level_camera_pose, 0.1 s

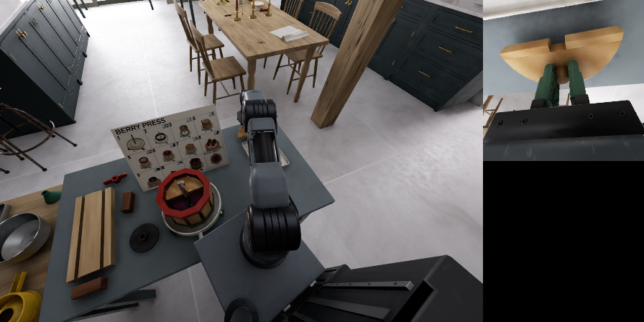R 30 706 724, 0 100 0, -90 0 -44, 17. Base. Camera 1522, 0 82 57, 100 0 0
R507676431500600500410500456017 B500500500

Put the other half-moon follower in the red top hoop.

R505665429500600500416500445000
